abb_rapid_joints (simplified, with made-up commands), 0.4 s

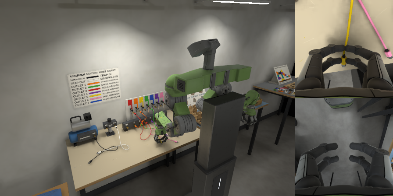R joints 102 -41 87 73 105 165 7, 16 -511 195, 0 0 -100, 100 -8 0, 25, tips 18 -21 131, 18 21 130, -18 21 131, -18 -21 131. L joints -14 -56 92 49 32 -102 122, 359 127 27, 0 0 -100, -24 -97 0, 0, tips 18 8 131, 18 -5 131, -18 -12 130, -18 12 130. Torso joints 826. Base. Camera -710 814 982, 81 -43 -39, -48 -88 -3
T_ROB_R: MoveAbsJ [101.7,-41.4,86.9,72.7,104.8,165.0,7.5], v10, fine, tool0;
T_ROB_R: g_MoveTo 25.3;
T_ROB_R: Set_thumb [18.3,-20.6,130.7];
T_ROB_R: Set_index [18.4,20.7,130.4];
T_ROB_R: Set_middle [-18.4,20.9,130.8];
T_ROB_R: Set_ring [-18.4,-20.7,130.7];
T_ROB_L: MoveAbsJ [-14.1,-56.5,92.3,48.6,31.7,-101.9,122.1], v10, fine, tool0;
T_ROB_L: g_MoveTo 0.0;
T_ROB_L: Set_thumb [17.9,8.3,130.8];
T_ROB_L: Set_index [18.4,-5.1,130.5];
T_ROB_L: Set_middle [-18.4,-11.9,129.8];
T_ROB_L: Set_ring [-18.4,12.2,129.6];
Set_torso [826.5];
Set_base [0.0,0.0,0.0];

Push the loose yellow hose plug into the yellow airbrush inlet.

T_ROB_R: MoveAbsJ [101.6,-41.9,88.1,72.0,104.8,165.0,7.5], v20, fine, tool0;
T_ROB_R: g_MoveTo 25.1;
T_ROB_R: Set_thumb [18.4,-20.9,130.5];
T_ROB_R: Set_index [18.4,21.4,130.3];
T_ROB_R: Set_middle [-18.4,20.9,130.9];
T_ROB_R: Set_ring [-18.4,-21.3,130.3];
T_ROB_L: MoveAbsJ [-13.8,-55.0,92.7,50.9,34.4,-107.8,113.3], v60, fine, tool0;
T_ROB_L: Set_thumb [18.0,-9.6,116.9];
T_ROB_L: Set_index [18.4,20.9,108.6];
T_ROB_L: Set_middle [-18.4,13.9,111.6];
T_ROB_L: Set_ring [-18.4,-12.9,111.5];
Set_torso [823.4];
Set_base [0.1,0.0,0.0];
